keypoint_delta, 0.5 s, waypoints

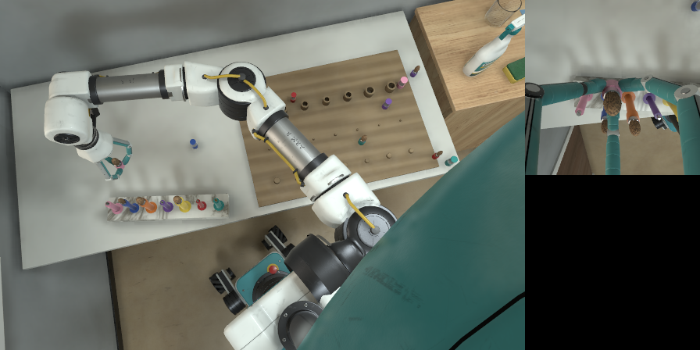R -391 1012 298, 0 100 -1, 91 -1 -42, 15, tips 0 -14 198, 12 7 199, -11 8 198. Base. Camera 1212, 0 97 26, 100 0 0

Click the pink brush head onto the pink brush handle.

R444511415495500505501501497t500521492i474481486m526483487 B500500500
